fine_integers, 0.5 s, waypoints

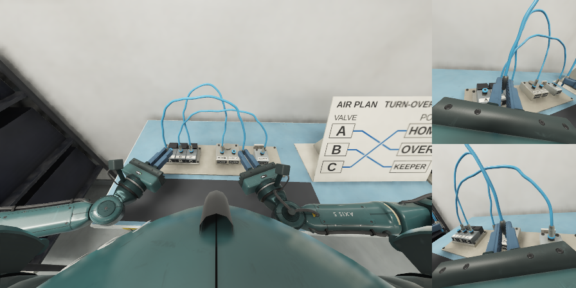R 400 -90 122, 93 35 -6, 35 -93 0, 10. L 406 165 122, 90 -44 -6, -44 -90 0, 10. Base. Head 0 48. Camera 109 1 496, 67 0 -74, 0 -100 0
39982,-9004,12173,-20836,-3840,-19718,1035,40622,16485,12168,20267,-4706,19181,1034,0,0,0,16,8379

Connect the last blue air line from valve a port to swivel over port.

39939,-9046,12185,-20826,-3837,-19721,34,40585,16447,12202,20270,-4708,19194,35,2316,1820,-5,19,8377
